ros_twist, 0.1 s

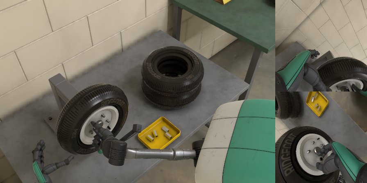R 588 -23 304, 99 -16 0, -4 -23 -97, 21, tips 15 29 124, 24 65 126, 6 65 125, -10 40 66, -22 39 59. L 646 126 275, 19 -98 -1, -98 -19 1, 96, tips 15 21 118, 21 -115 119, 4 -115 120, -13 -116 117, -28 -113 96. Base. Camera 25 358 1208, 45 -50 -74, -77 -64 -4

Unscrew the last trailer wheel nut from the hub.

right_twist: {linear: {x: 0.004, y: -0.003, z: 0.001}, angular: {x: 1.86, y: -0.28, z: -0.01}}
right_gripper: {position: 0.013}
right_thumb: {thumb_x: 0.000, thumb_y: 0.000, thumb_z: 0.000}
right_index: {index_x: 0.000, index_y: -0.017, index_z: 0.000}
right_middle: {middle_x: 0.000, middle_y: -0.015, middle_z: 0.000}
right_ring: {ring_x: 0.000, ring_y: 0.000, ring_z: 0.000}
right_little: {little_x: 0.000, little_y: 0.000, little_z: 0.000}
left_twist: {linear: {x: 0.000, y: 0.000, z: 0.000}, angular: {x: 0.00, y: 0.00, z: 0.00}}
left_gripper: {position: 0.096}
left_thumb: {thumb_x: 0.000, thumb_y: 0.000, thumb_z: 0.000}
left_index: {index_x: 0.000, index_y: 0.000, index_z: 0.000}
left_middle: {middle_x: 0.000, middle_y: 0.000, middle_z: 0.000}
left_ring: {ring_x: 0.000, ring_y: 0.000, ring_z: 0.000}
left_little: {little_x: 0.000, little_y: 0.000, little_z: 0.000}
cmd_vel: {linear: {x: 0.000, y: 0.000}, angular: {z: 0.00}}
